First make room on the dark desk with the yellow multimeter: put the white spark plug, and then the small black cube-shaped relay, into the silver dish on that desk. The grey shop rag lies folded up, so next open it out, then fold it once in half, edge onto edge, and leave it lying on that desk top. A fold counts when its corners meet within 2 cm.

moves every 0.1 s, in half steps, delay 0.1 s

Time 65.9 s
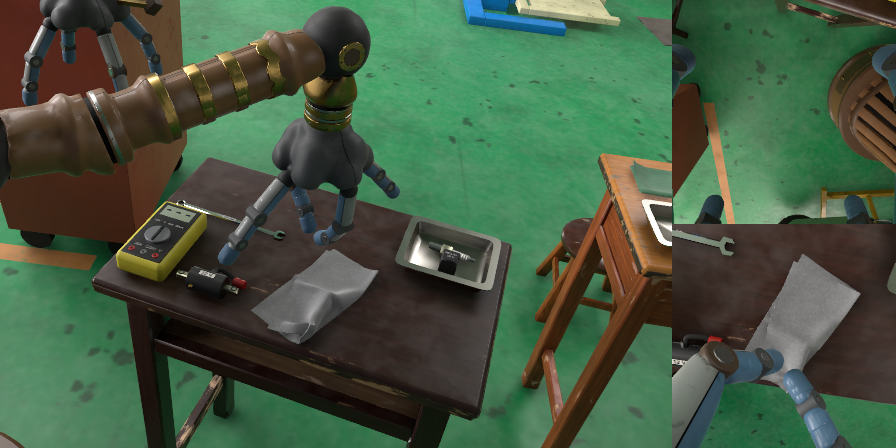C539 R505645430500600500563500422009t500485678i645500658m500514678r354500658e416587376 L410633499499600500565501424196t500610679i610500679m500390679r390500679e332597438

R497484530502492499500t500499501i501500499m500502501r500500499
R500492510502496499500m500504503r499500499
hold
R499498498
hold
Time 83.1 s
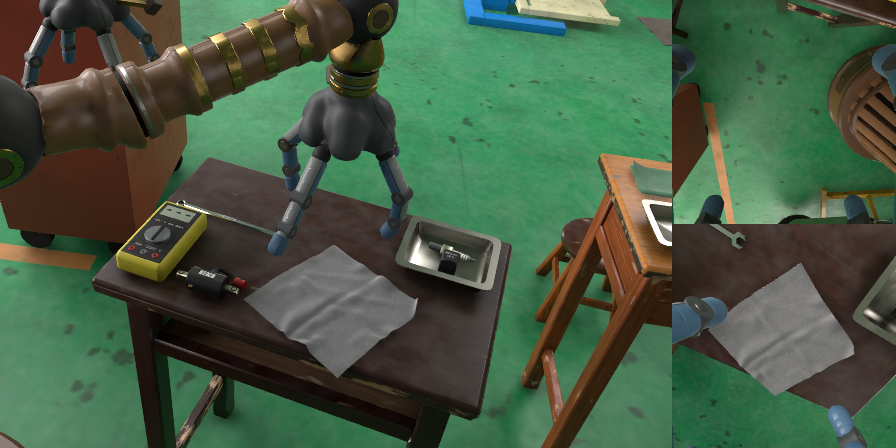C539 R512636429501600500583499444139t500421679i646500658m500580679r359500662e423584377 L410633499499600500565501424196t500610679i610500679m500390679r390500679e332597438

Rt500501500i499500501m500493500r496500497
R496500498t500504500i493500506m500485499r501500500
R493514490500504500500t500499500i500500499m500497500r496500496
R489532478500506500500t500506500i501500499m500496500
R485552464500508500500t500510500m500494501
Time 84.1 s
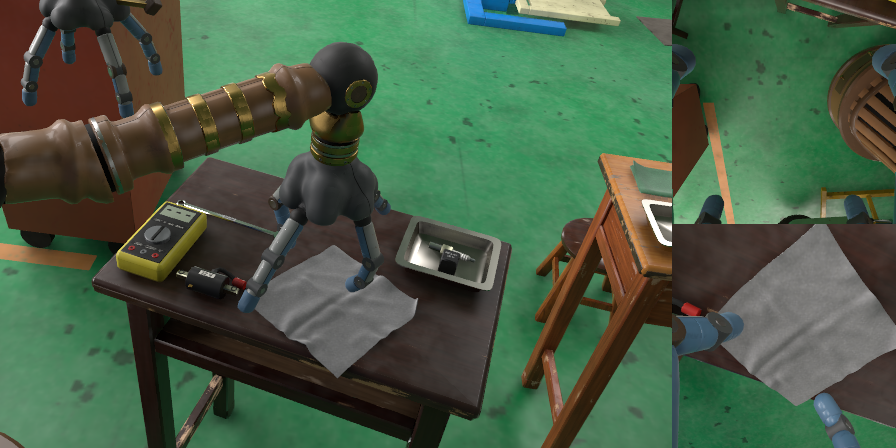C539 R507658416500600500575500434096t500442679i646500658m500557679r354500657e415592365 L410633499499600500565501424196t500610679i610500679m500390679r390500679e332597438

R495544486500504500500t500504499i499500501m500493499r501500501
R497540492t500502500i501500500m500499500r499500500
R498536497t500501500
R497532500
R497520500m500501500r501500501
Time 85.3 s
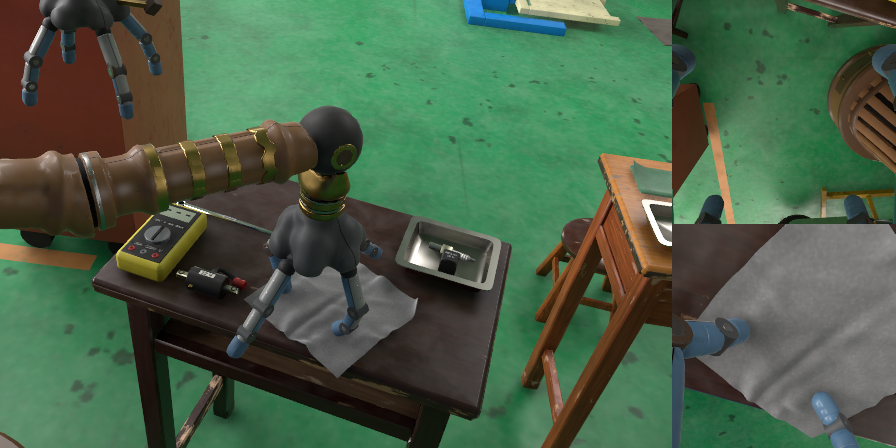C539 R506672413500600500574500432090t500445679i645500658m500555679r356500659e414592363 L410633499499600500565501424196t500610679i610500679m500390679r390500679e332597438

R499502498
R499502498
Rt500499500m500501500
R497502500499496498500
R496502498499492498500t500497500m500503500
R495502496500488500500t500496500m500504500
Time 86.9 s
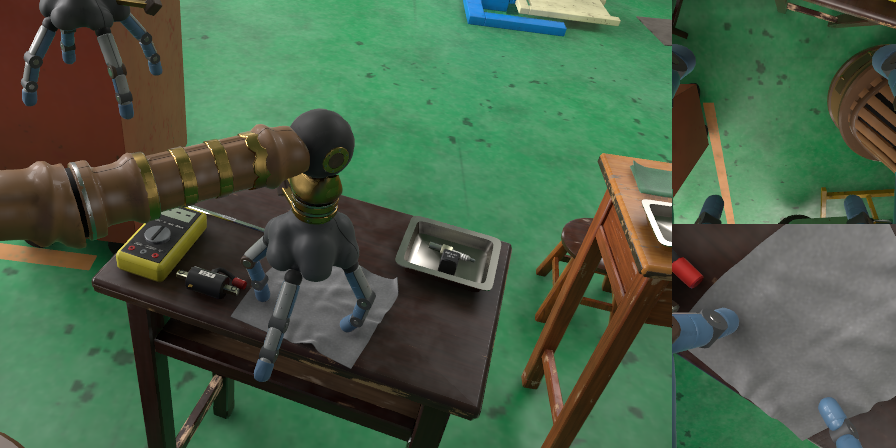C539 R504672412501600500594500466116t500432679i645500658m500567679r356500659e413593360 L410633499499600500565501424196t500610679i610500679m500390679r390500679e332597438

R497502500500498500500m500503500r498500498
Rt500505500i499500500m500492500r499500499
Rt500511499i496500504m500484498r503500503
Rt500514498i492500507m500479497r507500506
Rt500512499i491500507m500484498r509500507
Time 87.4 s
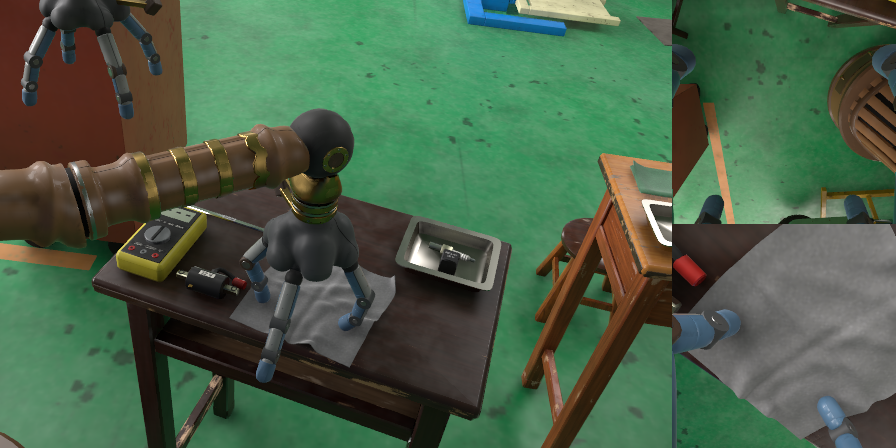C539 R503672412500600500594500466102t500437678i641500662m500559678r358500661e413593360 L410633499499600500565501424196t500610679i610500679m500390679r390500679e332597438

Rt500508499i491500507r509500507
R498488497t500505501i493500505m500498501r507500505
R496468498t500491502i511500490m500514503r492500493
R497452500500496497500t500500502m500502503r487500489
R498442497500490497500t500503501
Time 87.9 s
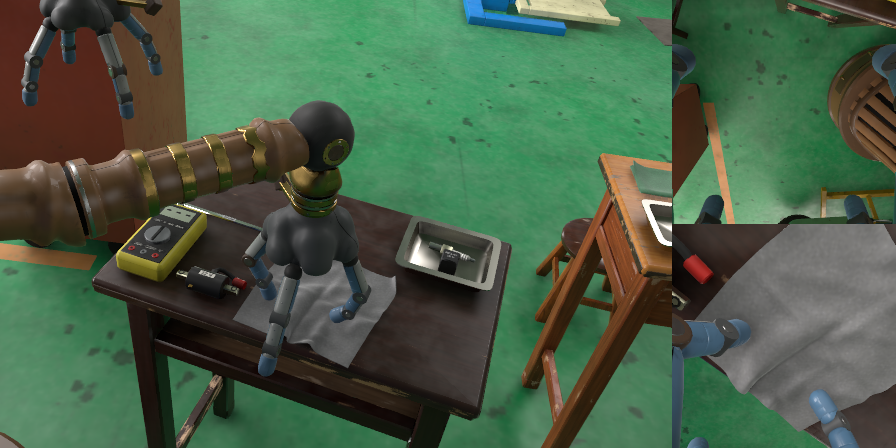C539 R503668412501600500594499467090t500443679i636500665m500553678r364500666e412594360 L410633499499600500565501424196t500610679i610500679m500390679r390500679e332597438

R497450492502482496500t500505500i506500495m500495500r493500494
R498470491504472495500m500499500
R499486488502466493500t500504499i499500501m500494498r501500501
R498488487502466493500t500503500i500500501m500499500r499500500
R497486490502466493500t500503499i499500501m500496499r501500501
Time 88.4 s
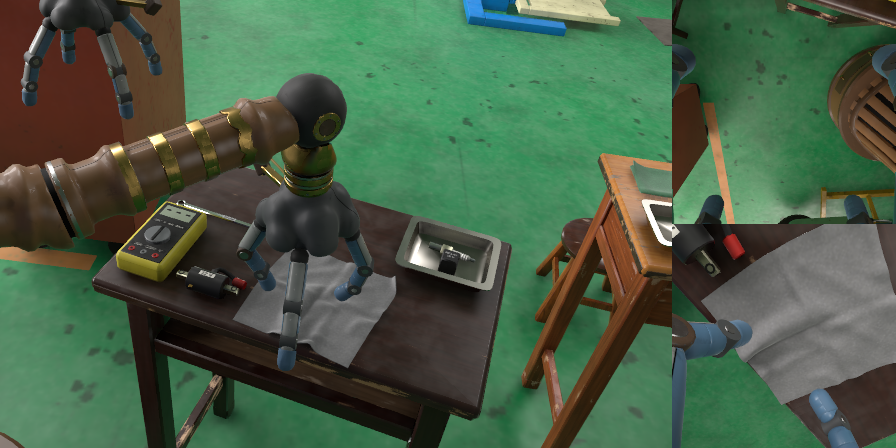C539 R503659410506600503599495490080t500449679i645500658m500549678r355500658e410596355 L410633499499600500565501424196t500610679i610500679m500390679r390500679e332597438

R497488490504466492500t500500501i501500499m500502501r500500499
R498488487504466492500
R498488487502468493500r497500497
R497488490504468492500r497500497
R497488490504466492500r497500497
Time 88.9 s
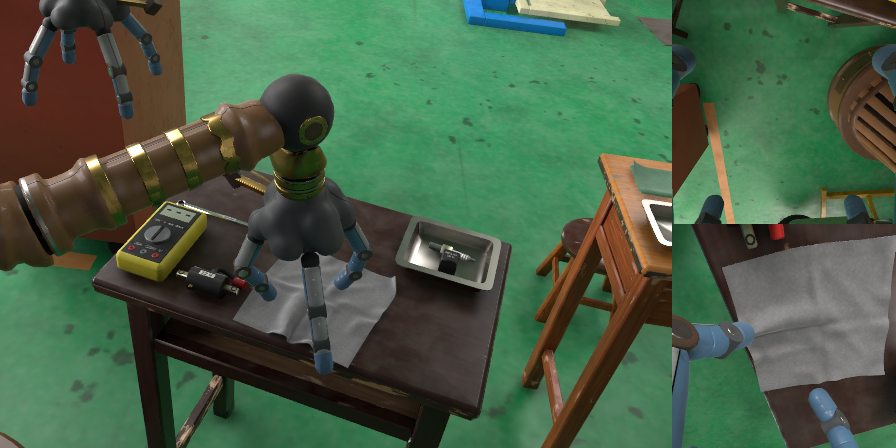C539 R503655407512599510596486525080t500450679i646500657m500549679r358500661e405598348 L410633499499600500565501424196t500610679i610500679m500390679r390500679e332597438

R498488487502466493500r497500497
R498486487504466492500r497500497
R496488488504466492500r497500497
R496488488504466492500
R497486490504466492500r497500497
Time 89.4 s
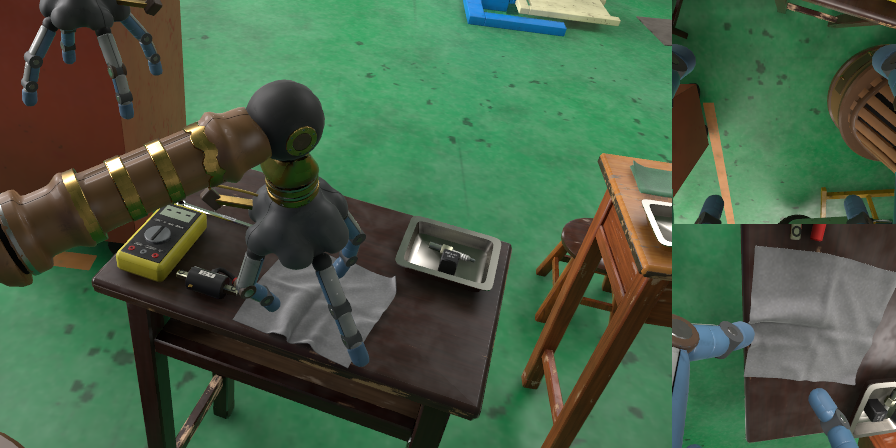C539 R503652405514598517583479552080t500450679i646500657m500549679r361500663e402599344 L410633499499600500565501424196t500610679i610500679m500390679r390500679e332597438

R498486487502468493500r497500497
R498488487502468493500
R499488488504466492500r495500496
R497488490505466494500
R498486487505466494500
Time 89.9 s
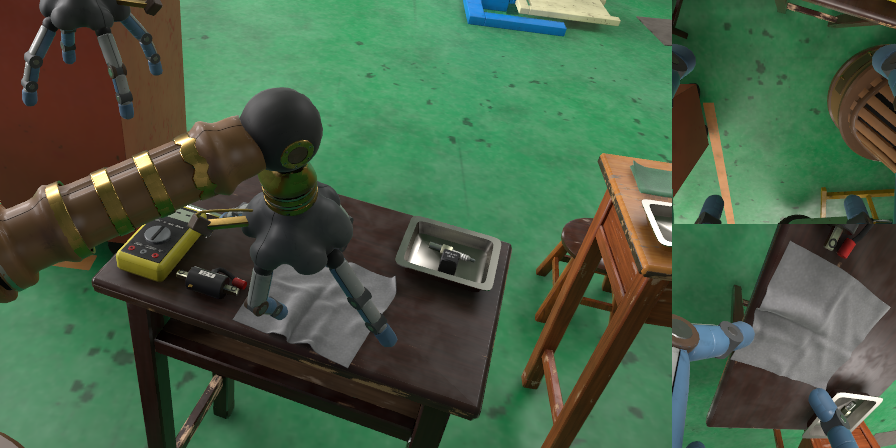C539 R503649402514596526557471577080t500450679i646500657m500549679r360500663e400600339 L410633499499600500565501424196t500610679i610500679m500390679r390500679e332597438

R498486487504468492500r495500496
R497488490502470493500r496500496
R498490491502476496500
R500492493502482496500r496500496
R498494497502488496500r497500497
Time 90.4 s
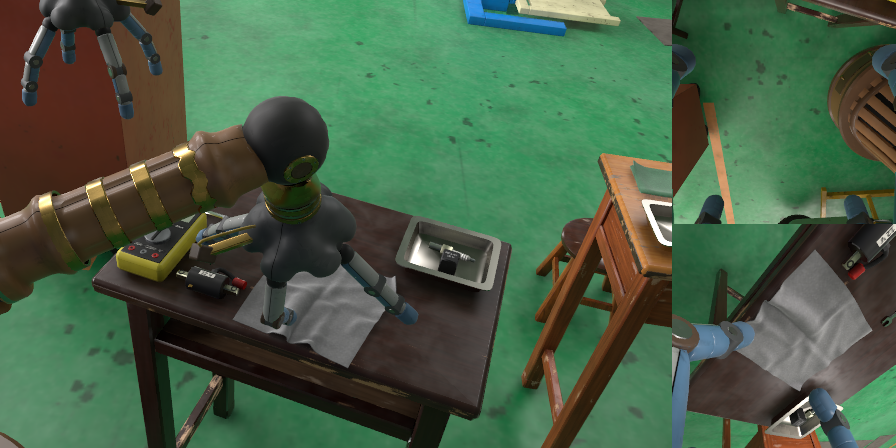C539 R503646400512594531535467588080t500450679i646500657m500549679r358500661e399600338 L410633499499600500565501424196t500610679i610500679m500390679r390500679e332597438

Rr497500497
hold
Rr497500497
Rr497500497
R498506497503500500500t500496500m500505500r497500497
R496522491508500497500t500490500m500510500r497500497
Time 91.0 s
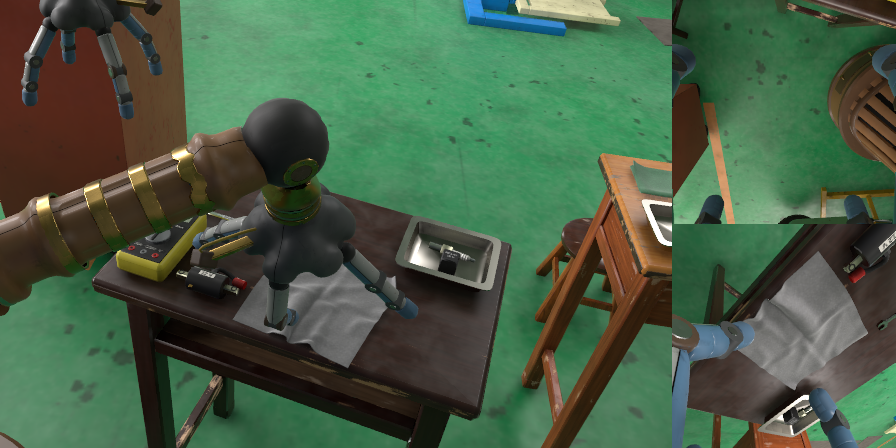C539 R503646400512594532531465589080t500450679i646500657m500549679r361500663e399600337 L410633499499600500565501424196t500610679i610500679m500390679r390500679e332597438

R492542483515500494500t500485500m500515500r497500497
R488558474524502492500t500484499m500517499
R487568470529502489500
R488576467530502487500m500507500
R487572470529500489500r494500495
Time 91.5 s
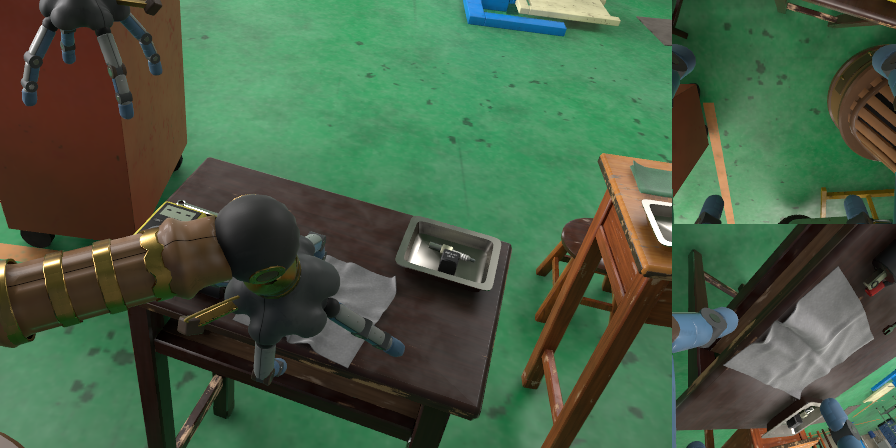C539 R501660395518585549529448580118t500431679i646500657m500569678r363500665e390601328 L410633499499600500565501424196t500610679i610500679m500390679r390500679e332597438

R489564476527500490500
R494552485520502493500
R498542494509502496500r495500496
R500536503r495500496
R499534506r495500496
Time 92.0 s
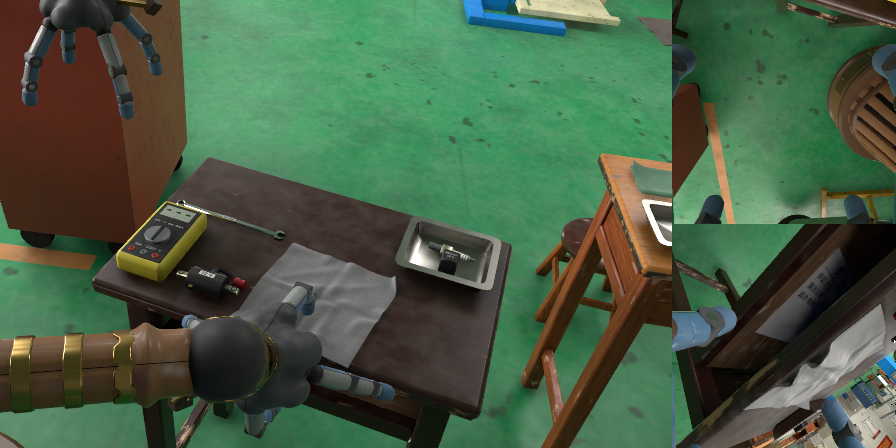C539 R500675391523575563525433570120t500430679i646500657m500570679r359500662e384601322 L410633499499600500565501424196t500610679i610500679m500390679r390500679e332597438

R499534506r496500496
R500532507r497500497
R501522504
R500508503
hold
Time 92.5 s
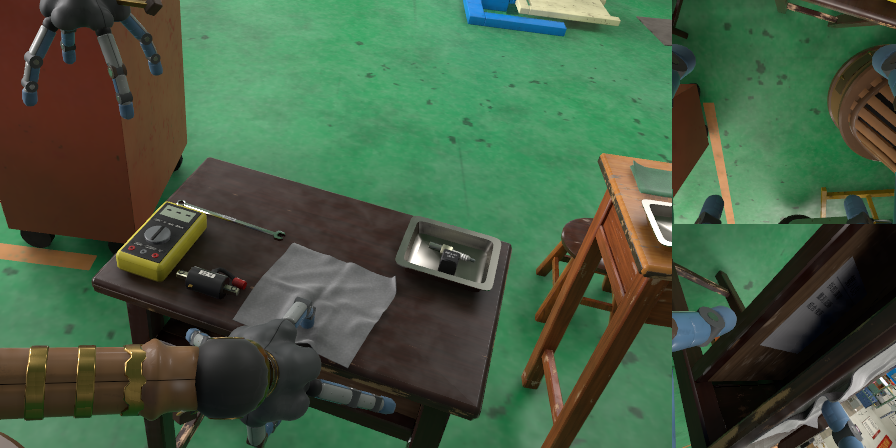C539 R500684393523575563525433570120t500430679i646500657m500570679r354500658e386601324 L410633499499600500565501424196t500610679i610500679m500390679r390500679e332597438

hold
R499498498
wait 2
R497500500
hold
R499502498
hold
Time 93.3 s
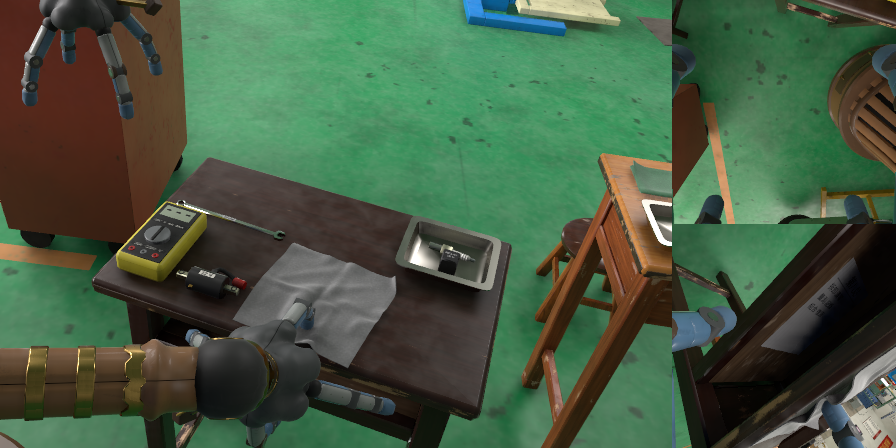C539 R500684393523575562525433570120t500430679i646500657m500570679r354500658e386601324 L410633499499600500565501424196t500610679i610500679m500390679r390500679e332597438

R500500500
R498500501
R496500498
R495502494
R493500488
R490500480
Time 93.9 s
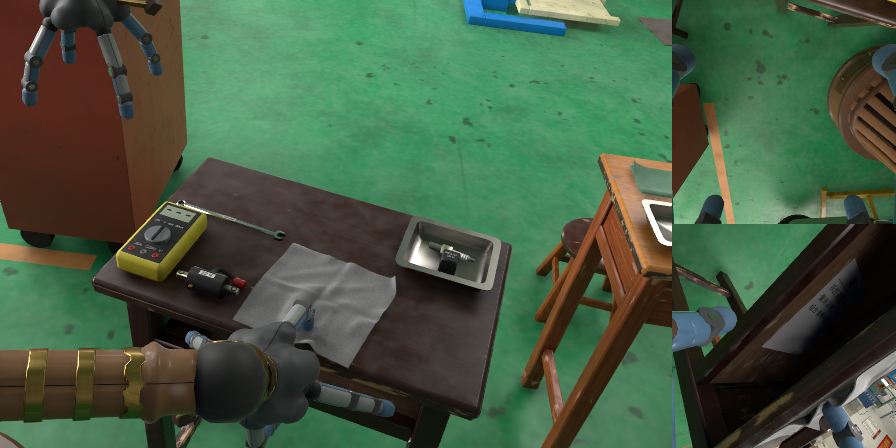C539 R500685393523575563525433570121t500430679i646500657m500571679r354500658e386601324 L410633499499600500565501424196t500610679i610500679m500390679r390500679e332597438

R488500477m499497499
R486500475
R487500480
R492500486m500497500
R496500491m500497500
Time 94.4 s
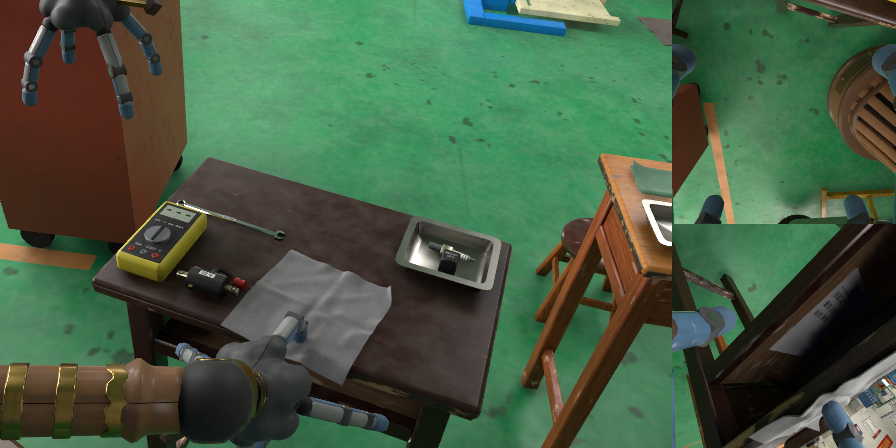C539 R497685387523574563525433570121t500430679i646500657m499571678r354500658e383601321 L410633499499600500565501424196t500610679i610500679m500390679r390500679e332597438

R498500497m501496500
hold
hold
R497500500m501496501
R496496501500500500500m501495501
R492490503
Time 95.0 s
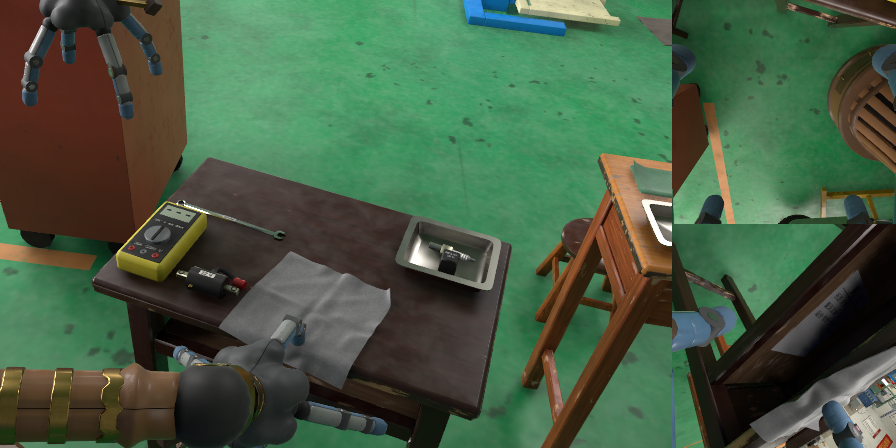C539 R497685386523574563525433570121t500430679i646500657m500571679r354500658e383601321 L410633499499600500565501424196t500610679i610500679m500390679r390500679e332597438

R494486509503500500500t500505500m500494500
R502484516504500499500m500495499
R509482526504500499500t500510500m500491499
R513480530504500499500t500512500m500490500
R513480530505500496500t500503500i499500502m500495500r501500501
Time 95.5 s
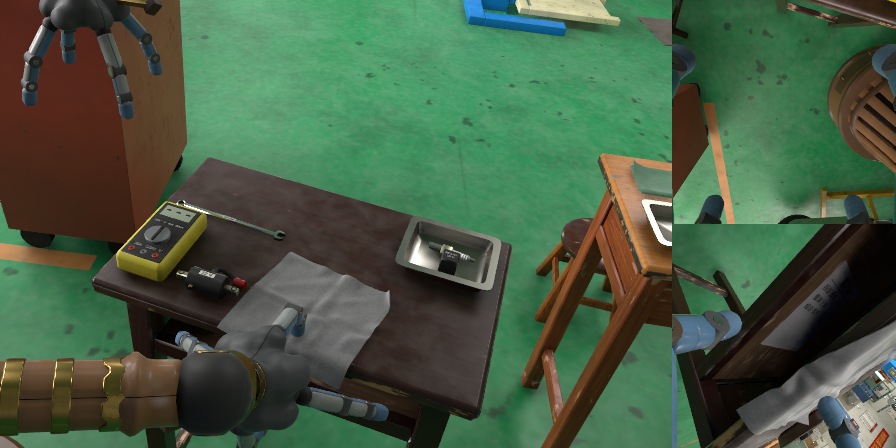C539 R498681390523572565525431568104t500438679i646500657m500562678r354500658e383601321 L410633499499600500565501424196t500610679i610500679m500390679r390500679e332597438

R513478530505500496500t500501500i500500501m500499500r499500500
R511480529506500498500t500503500m500496500
R511482524t500511500m500490500
R506488518503500498500t500512500m500488500
R503492510t500512500m500488500
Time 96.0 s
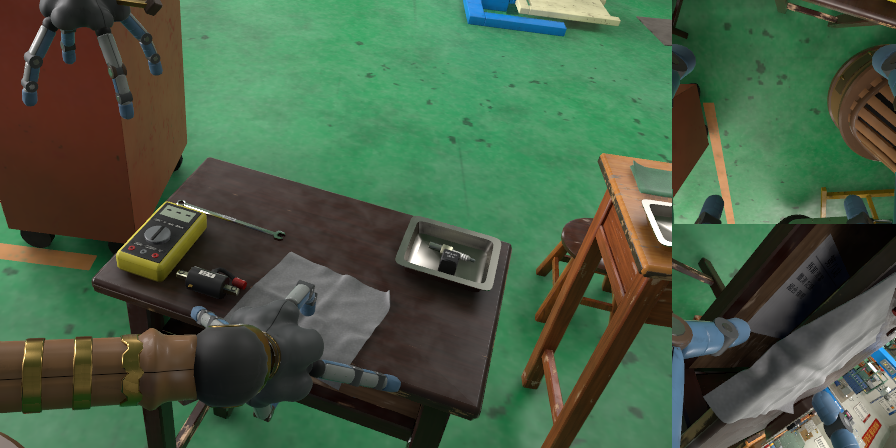C539 R502676399525569568524428565080t500450679i644500659m500550679r354500658e386601324 L410633499499600500565501424196t500610679i610500679m500390679r390500679e332597438

R501496504t500505500m500496500
R500496503t500504499i500500499m500494499r501500501
Rt500501500i502500498m500499500r499500499
Rt500504500m500496500
Rm500497501
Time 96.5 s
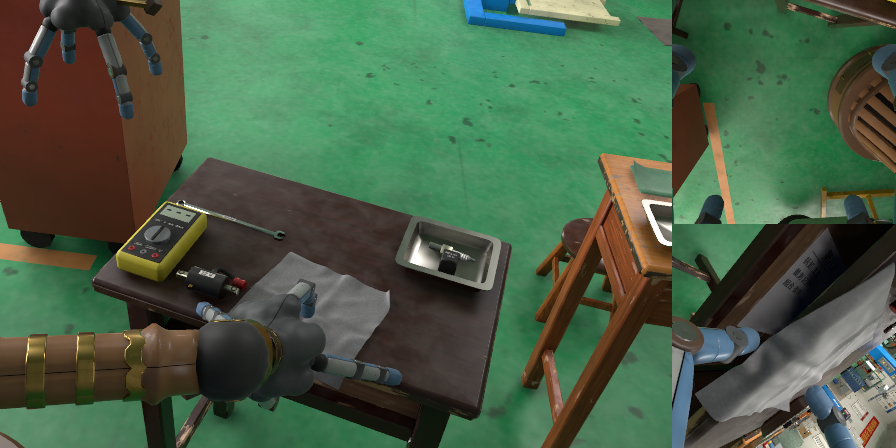C539 R502675399525569568524427564066t500457678i642500661m500543678r355500659e386601324 L410633499499600500565501424196t500610679i610500679m500390679r390500679e332597438

Rt500501500m500497500r499500499
Rt500506498i500500499m500490497r502500501
R497496500t500501500i503500497m500498499r499500499
R496490501t500505499i501500499m500493498r500500499
R494486499t500500502i505500495m500500502r495500495
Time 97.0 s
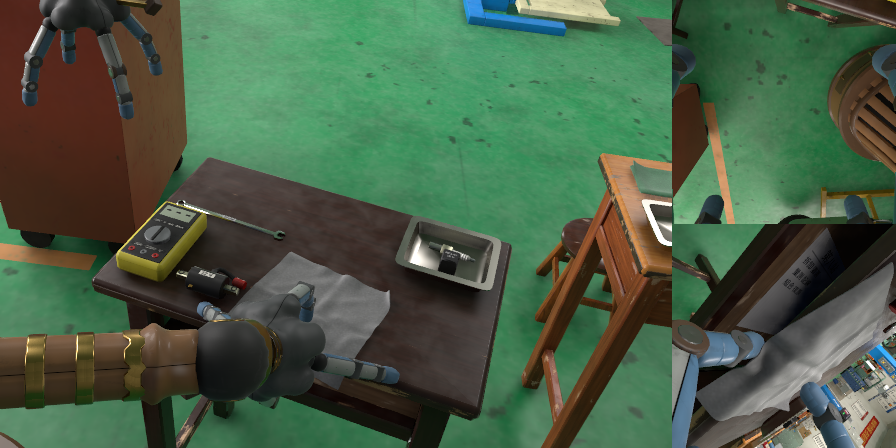C539 R502675399525569568524427564055t500462678i641500662m500536677r359500662e386601324 L410633499499600500565501424196t500610679i610500679m500390679r390500679e332597438

R495484496t500499501m500501501r496500496
R494484492t500503499i503500497m500496499r497500497
R494486489t500503500i505500495m500498501r494500495
R496488488t500509500m500492501
R496496488t500510501m500491501
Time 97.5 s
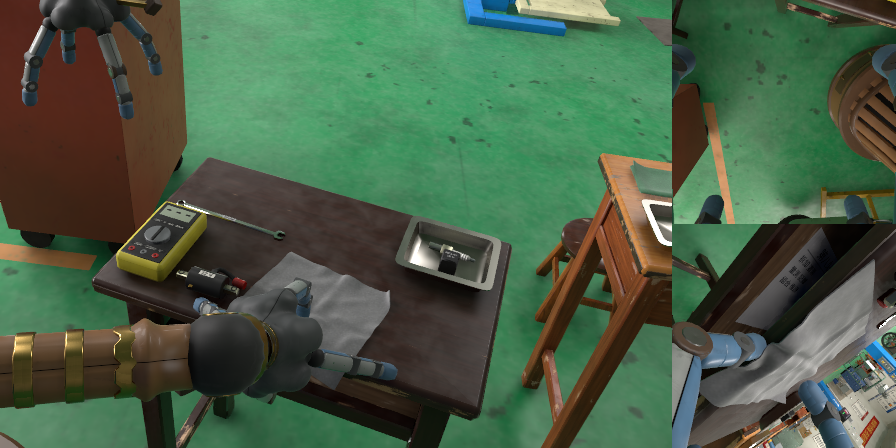C539 R501671397525569568524427565048t500466679i640500663m500533679r357500660e384601322 L410633499499600500565501424196t500610679i610500679m500390679r390500679e332597438

R494502489t500511500m500488500
R493504490t500512500m500487500
R494506492t500505500m500495500
R496508491t500505500m500494500
R496506491t500505500m500494499
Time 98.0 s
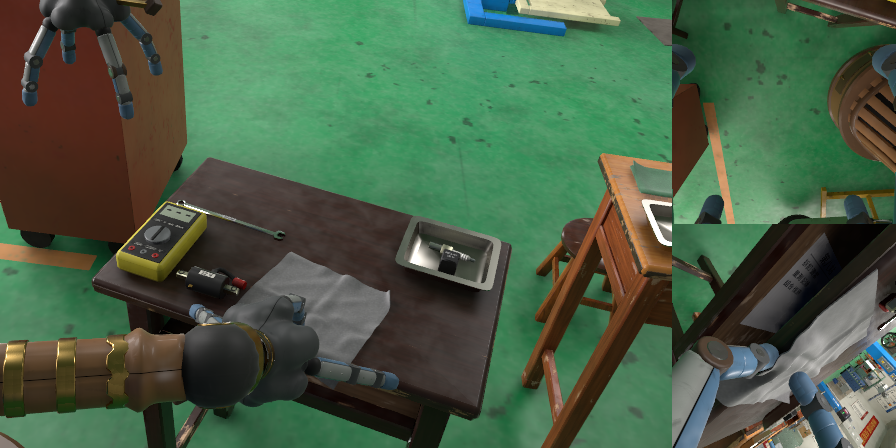C539 R500673395525569568524427564021t500479679i640500663m500520679r354500658e383601321 L410633499499600500565501424196t500610679i610500679m500390679r390500679e332597438

R496502495
Rt500505500m500494500
Rt500505500m500495500
Rt500505500m500495500
Rt500505500m500494500
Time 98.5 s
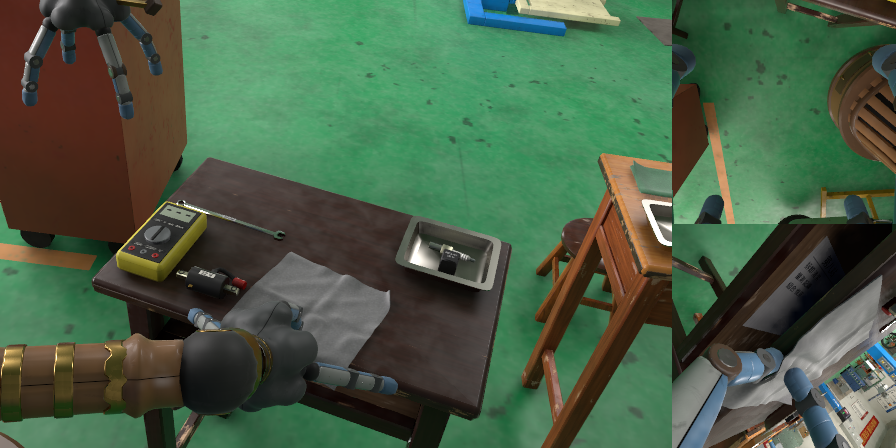C539 R499673394525569568524427564005t500487679i640500663m500512679r354500658e382601321 L410633499499600500565501424196t500610679i610500679m500390679r390500679e332597438

Rt500505500m500494500
Rt500505500m500493502
Rt500506499m500492500
Rt500508500
Rt500508498m500489495
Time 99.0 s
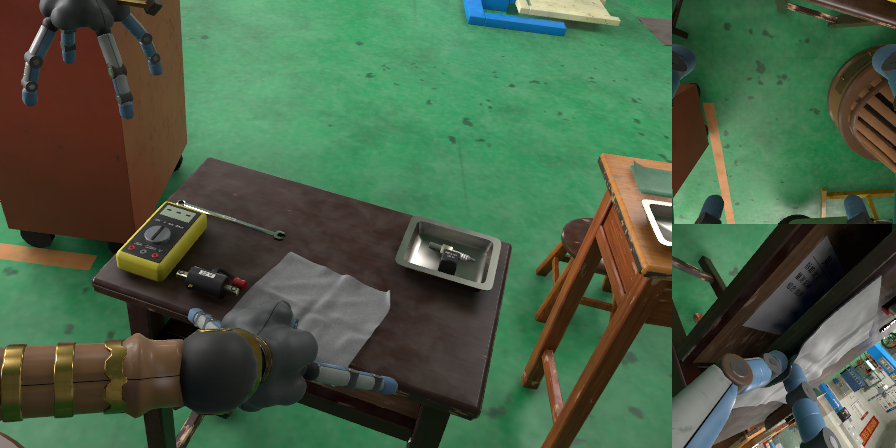C539 R499673394525569568524427564000t500491682i640500663m500510684r354500658e382601321 L410633499499600500565501424196t500610679i610500679m500390679r390500679e332597438

Rt500512493i503500497m500480490r503500503
Rt500511493i500500499m500483492r506500505
Rt500511493i499500500r506500505
Rt500513493m500483492r505500504
Rt500513492i501500499m500482491r506500505
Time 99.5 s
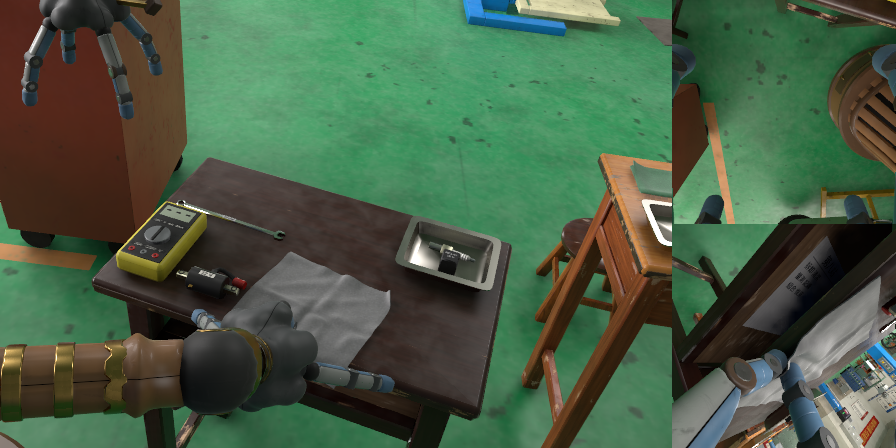C539 R499673394525569568524427564000t500490682i634500667m500508683r360500663e382601321 L410633499499600500565501424196t500610679i610500679m500390679r390500679e332597438

Rt500514492i502500499m500480490r508500506
Rt500515491i502500499m500479489
Rt500516491i501500499m500478488r503500502
Rt500517490i499500501m500477487r504500502
Rt500518490i498500501m500476487r505500503
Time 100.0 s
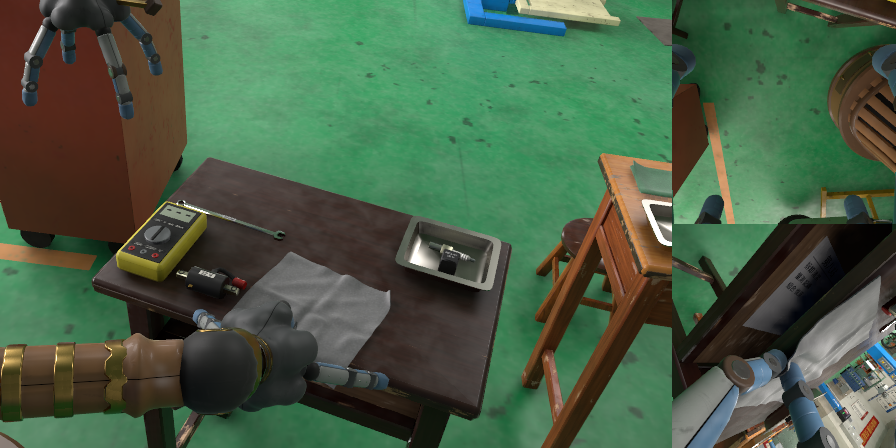C539 R499673394525569568524427564000t500490682i632500669m500507683r368500668e382601321 L410633499499600500565501424196t500610679i610500679m500390679r390500679e332597438

Rt500519489i499500501m500474485r507500504
Ri498500501r508500505
Ri495500503r508500504
Ri496500503r507500503
Ri495500503r505500502
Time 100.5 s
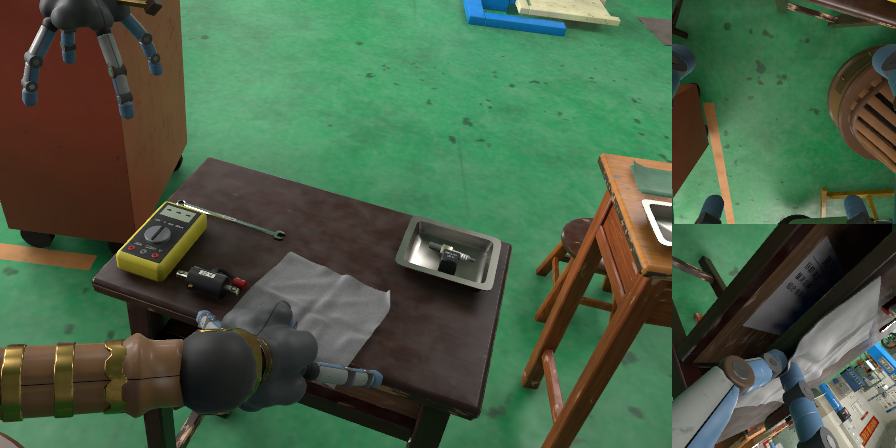C539 R499673394525569568524427564000t500490682i628500671m500507683r379500675e382601321 L410633499499600500565501424196t500610679i610500679m500390679r390500679e332597438

Rr505500502
Ri499500500
Ri499500500
Ri497500501
Ri495500502
Ri495500503
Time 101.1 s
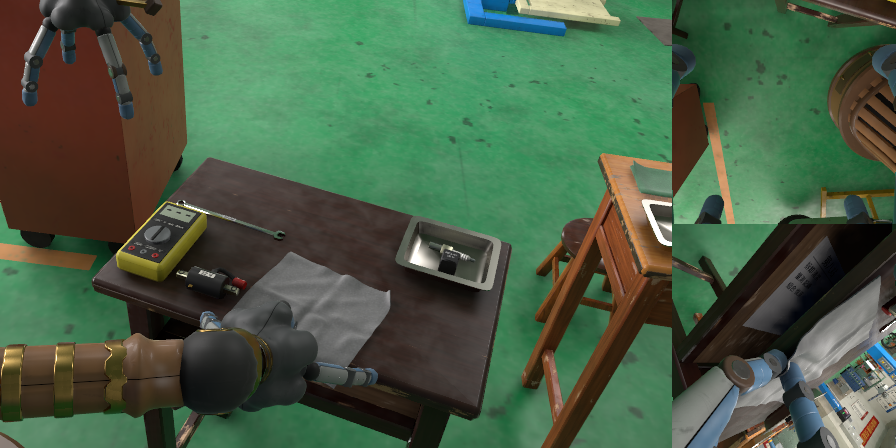C539 R499673394525569568524427564000t500490682i624500673m500507683r384500677e382601321 L410633499499600500565501424196t500610679i610500679m500390679r390500679e332597438

Ri495500502
Ri495500502
Ri497500501
Ri498500501
hold
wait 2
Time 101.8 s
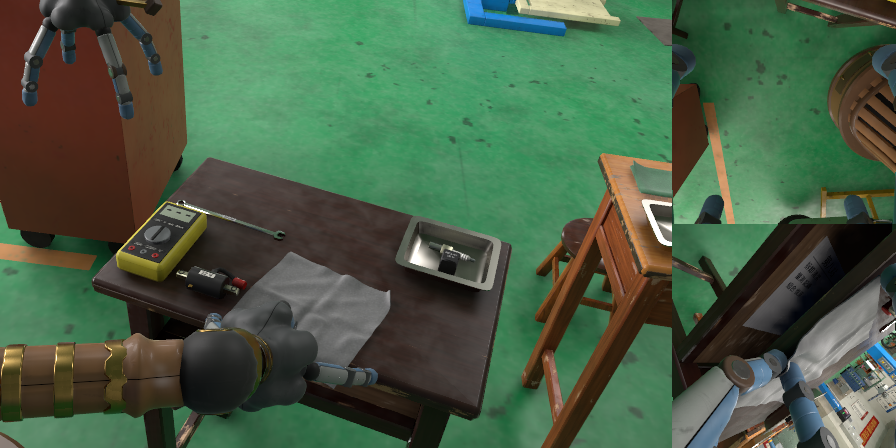C539 R499673394525569568524427564000t500490682i616500677m500507683r384500677e382601321 L410633499499600500565501424196t500610679i610500679m500390679r390500679e332597438

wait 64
R498494501497502502500
R500488503491502504500
R502480506488502507500
R500476507484502509500
R502476509482502509500
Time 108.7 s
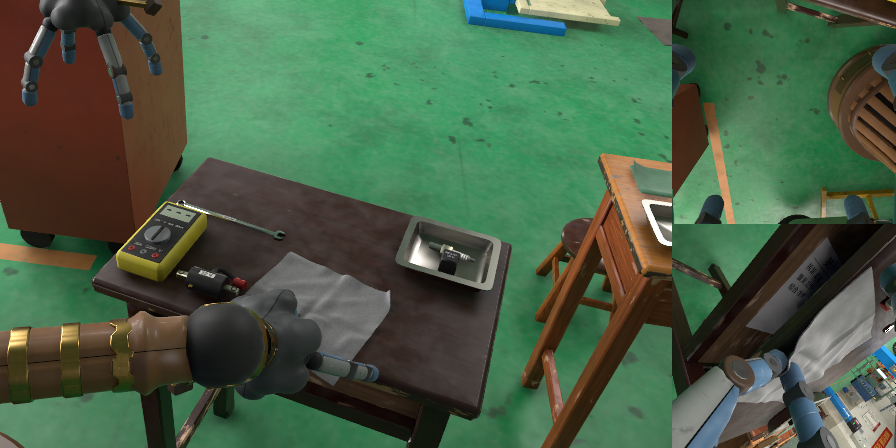C539 R500670395523576561528435570000t500490682i616500677m500507683r384500677e384601322 L410633499499600500565501424196t500610679i610500679m500390679r390500679e332597438

R504476509479504508500
R506476511478504511500
R506478515477504512500
R509478518474504515500
R509478518472504516500
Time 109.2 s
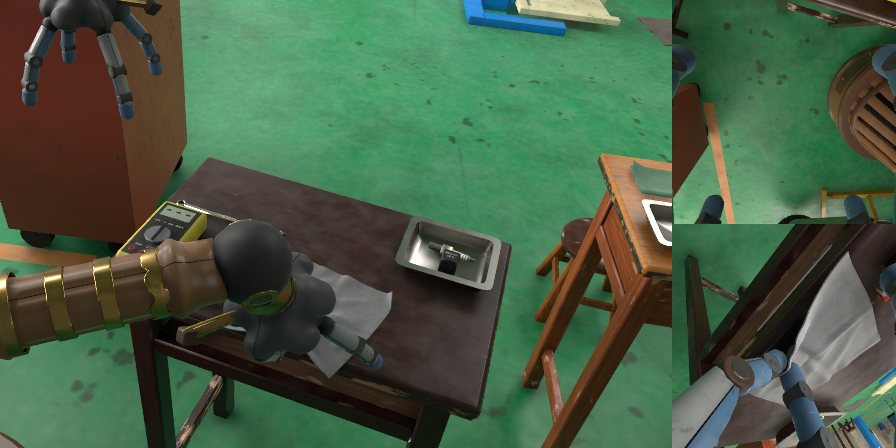C539 R501665397517587545536451580000t500490682i616500677m500507683r384500677e389601327 L410633499499600500565501424196t500610679i610500679m500390679r390500679e332597438

R510480520472504516500
R511482522473504518500
R512484526473504518500
R514486529472504516500
R515488531472504516500
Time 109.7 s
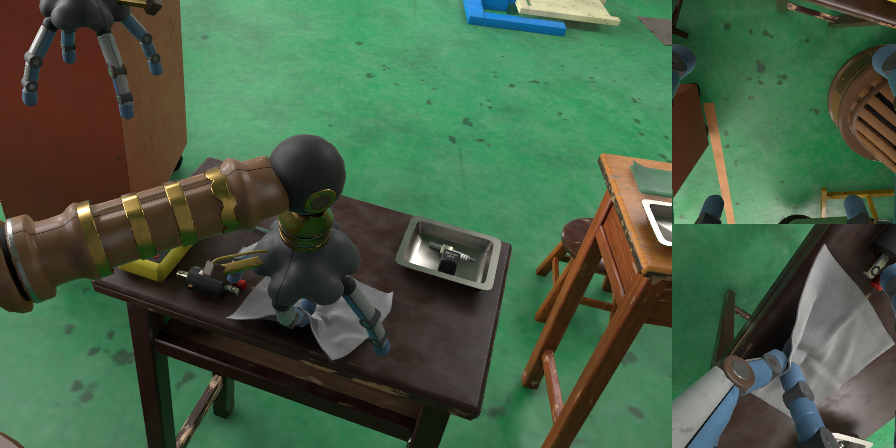C539 R504662403504597522545479587000t500490681i616500677m500507683r384500677e404599342 L410633499499600500565501424196t500610679i610500679m500390679r390500679e332597438

R515490531475504516500
R517492532475504516500
R518494534475504514500
R520498540477502510500
R522504543479500508500
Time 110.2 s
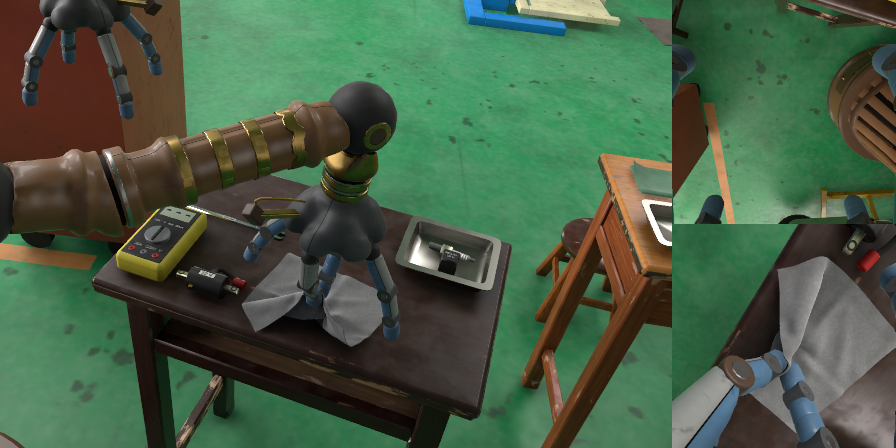C539 R509660411491600498550506587000t500490681i616500677m500507683r384500677e421591360 L410633499499600500565501424196t500610679i610500679m500390679r390500679e332597438

R523506545485500506500
R524508542490500503500
R519510533
R512508523
R504504512
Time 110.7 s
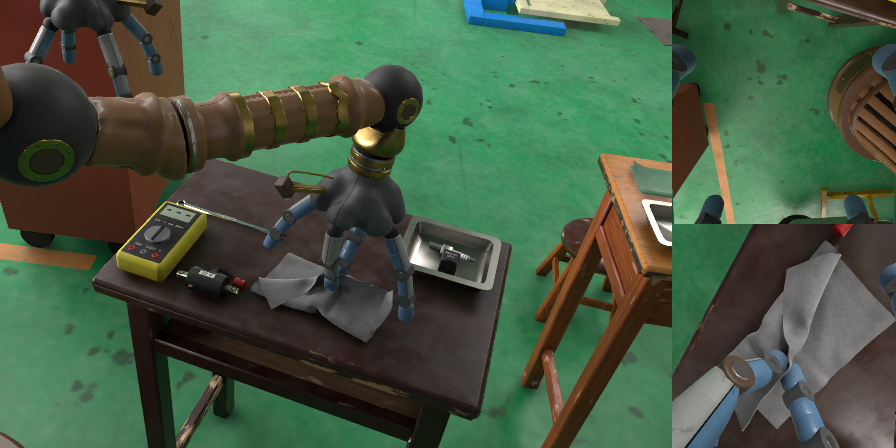C539 R515663421486598487549518585000t500490681i616500677m500507683r384500677e436579374 L410633499499600500565501424196t500610679i610500679m500390679r390500679e332597438

hold
hold
hold
hold
hold
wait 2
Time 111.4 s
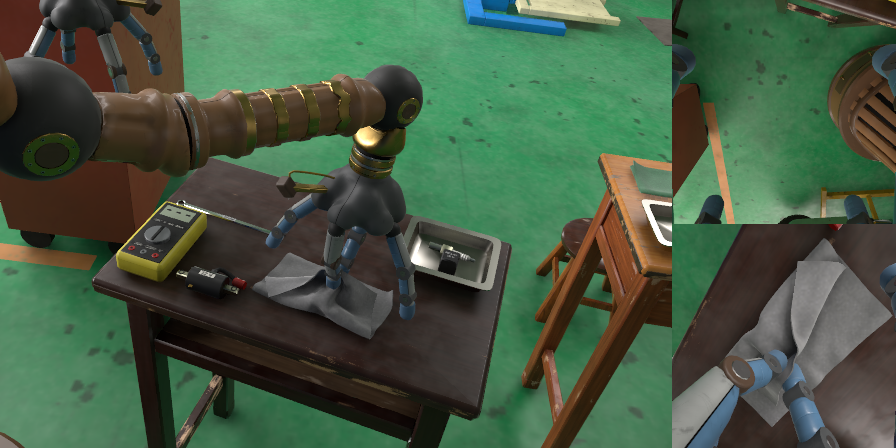C539 R515664422487598488549517585000t500490681i616500677m500507683r384500677e437578375 L410633499499600500565501424196t500610679i610500679m500390679r390500679e332597438

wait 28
R502502506
R507508512499500498500
R509512518
R511512522499498498500
R509512518499498498500
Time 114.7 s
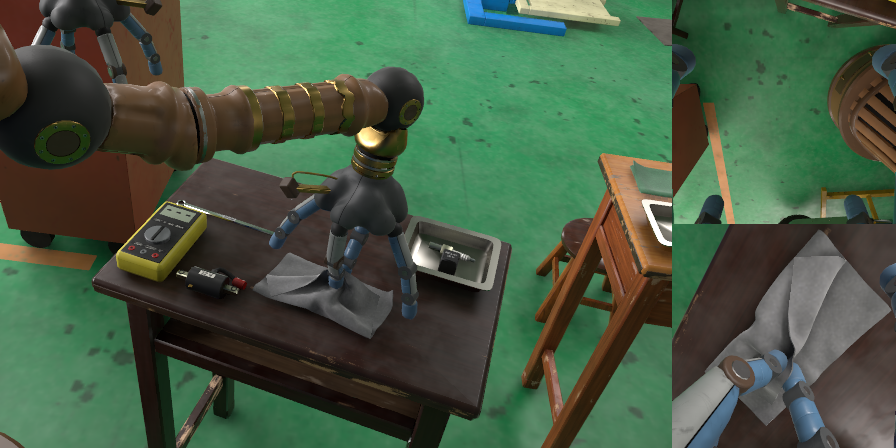C539 R517666425487598487549518585000t500490681i616500677m500507683r384500677e440575378 L410633499499600500565501424196t500610679i610500679m500390679r390500679e332597438

R505510514499500496500
R503510510
R502510509
hold
R500498500
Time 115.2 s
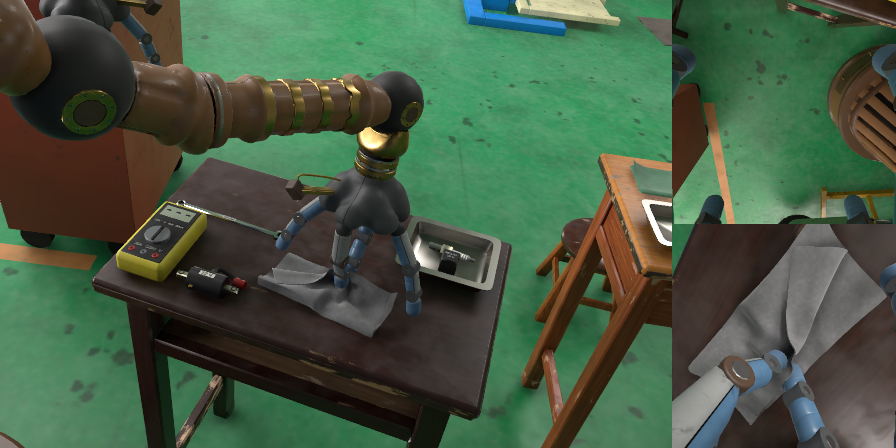C539 R519670429489598486549518585000t500490681i616500677m500507683r384500677e444570381 L410633499499600500565501424196t500610679i610500679m500390679r390500679e332597438

hold
hold
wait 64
Rt500516490i503500498m500477487r498500499
Rt500507494i515500492m500489493r487500493
Rt500496497i524500485m500508499r479500488
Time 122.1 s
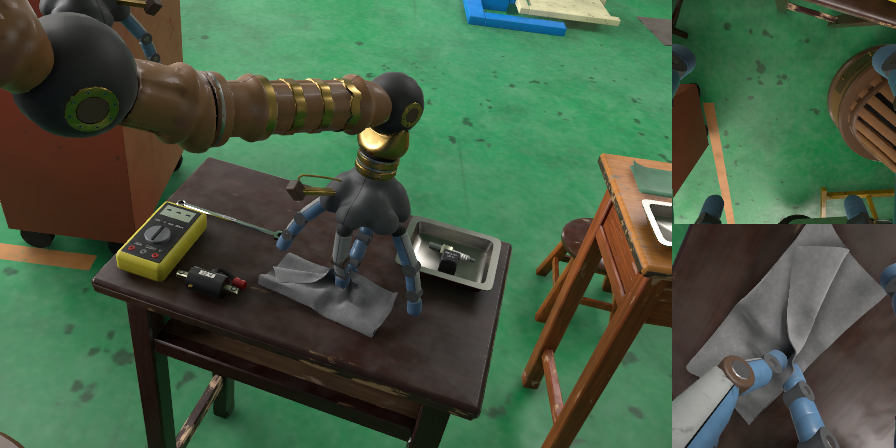C539 R519670429489598486549518585000t500490681i619500675m500508683r381500675e445570381 L410633499499600500565501424196t500610679i610500679m500390679r390500679e332597438

Rt500492498i522500486m500514499r477500486
Rt500491499i516500489m500517499r481500486
Ri510500493m500509497r488500491
Rt500498500i506500495m500501498
hold
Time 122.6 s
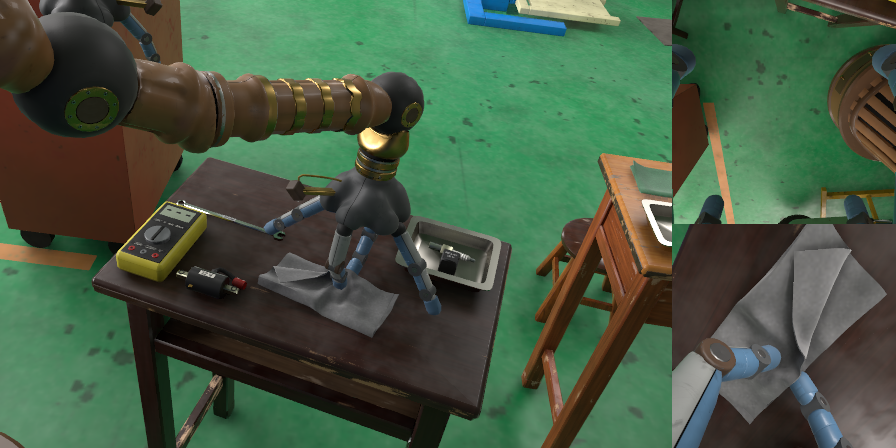C539 R519670429489598486549518585019t500481679i644500659m500520679r354500658e445570381 L410633499499600500565501424196t500610679i610500679m500390679r390500679e332597438

R498498501502498496500t500495500i502500498m500504500
R501496504508498491500i503500497
R501494512512496489500
R501498522513494490500
R499500528512494493500i504500496
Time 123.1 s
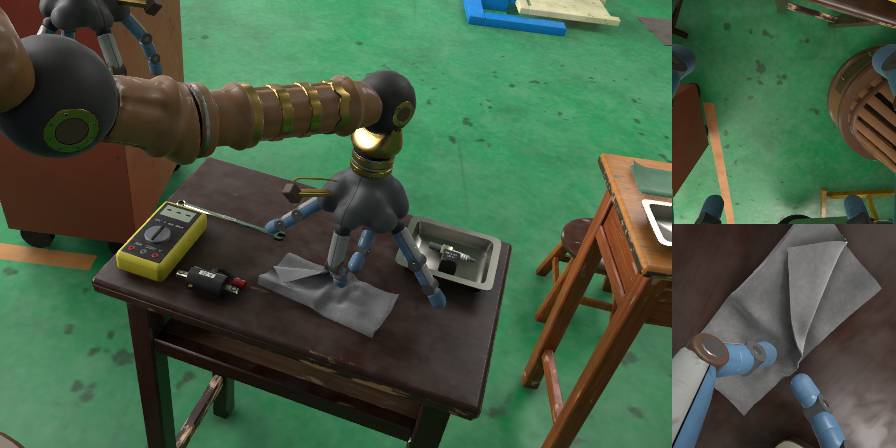C539 R520669432495600492548509587027t500477679i643500660m500523679r354500657e440574379 L410633499499600500565501424196t500610679i610500679m500390679r390500679e332597438

R497498530511492494500
R494490529508492497500
R492484526505492496500
R489476516503490498500
R484468502503490500500i503500497
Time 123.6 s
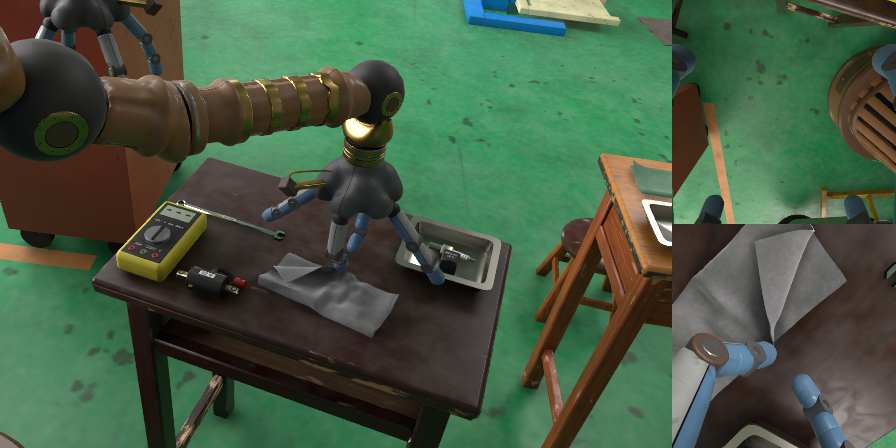C539 R519667441500600499540501592028t500476679i643500660m500524679r354500657e436576379 L410633499499600500565501424196t500610679i610500679m500390679r390500679e332597438

R472462486503490500500
R456462468500490500500i504500496
R447468452500488500500
R446474448500490500500
R451484451498492501500i503500497
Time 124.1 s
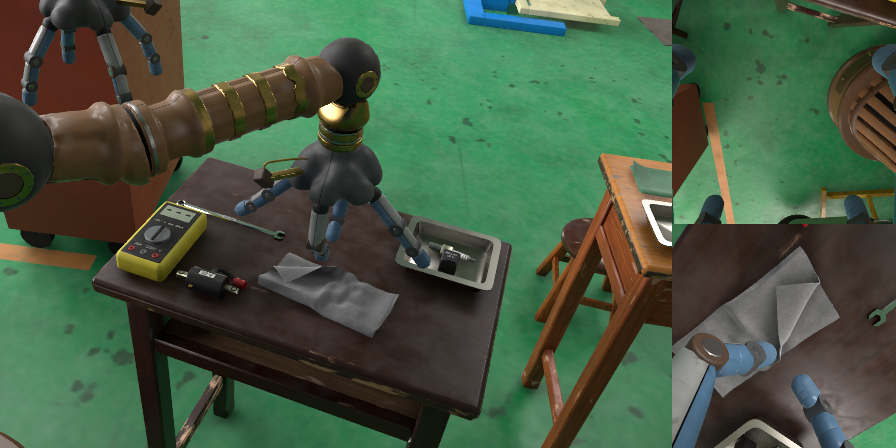C539 R510658433501600501531499595028t500476679i643500661m500524679r354500657e426585371 L410633499499600500565501424196t500610679i610500679m500390679r390500679e332597438

R463490463498494501500
R476494478500496503500
R490496490i503500497
hold
Ri503500497
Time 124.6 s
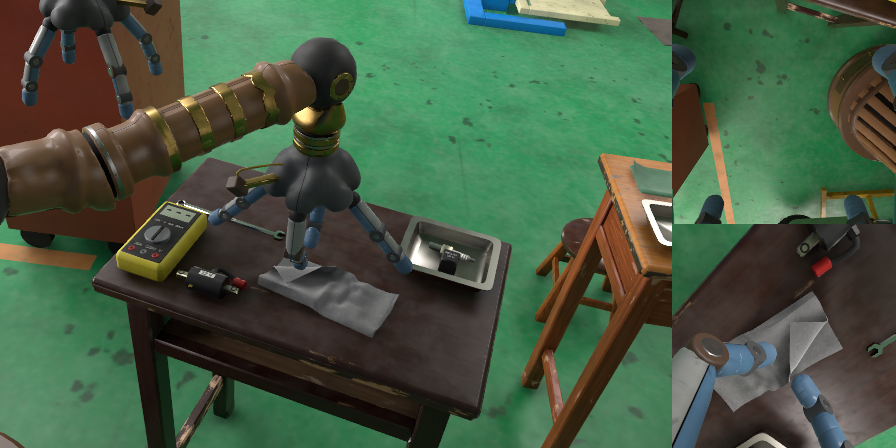C539 R503656426500600500527500596028t500476679i641500662m500524679r354500657e419591363 L410633499499600500565501424196t500610679i610500679m500390679r390500679e332597438

Ri503500497
R497500500503498500500t500494500m500506500
R499502498509494498500t500488500i503500497m500511500
R502504499516490498500t500484500i503500497m500516500
R503504498522488496500t500484500i503500497m500517500
